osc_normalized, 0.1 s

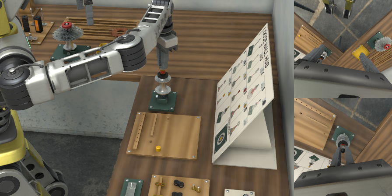R 533 -14 154, 0 0 -100, -18 98 0, 14. L 319 121 324, 0 0 -100, 0 100 0, 110. Base. Camera 1 -1300 1046, 28 75 -60, 93 -36 -3

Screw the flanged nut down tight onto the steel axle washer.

[0.001, -0.002, -0.003, 0.000, 0.000, 0.000, 0.85, 0.000, 0.000, 0.000, 0.000, 0.000, 0.000, -1.00, 0.000, 0.000, 0.000]
